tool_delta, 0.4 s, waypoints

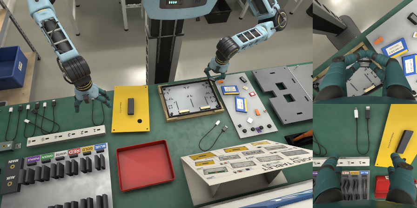R -234 690 404, 0 100 0, 98 0 20, 112, tips 19 -66 131, 19 66 131, -19 66 131, -19 -66 131. L 327 730 621, 9 98 19, 91 0 -41, 0, tips 19 7 126, 19 -2 124, -19 -19 131, -19 18 131. Base. Camera 1631, 4 86 51, 100 -5 0

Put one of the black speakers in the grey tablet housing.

R500500501500500500500t500500500m500500500r500500500 L411412480489500556501t500482489i500525481m500545468r500456468 B500500500
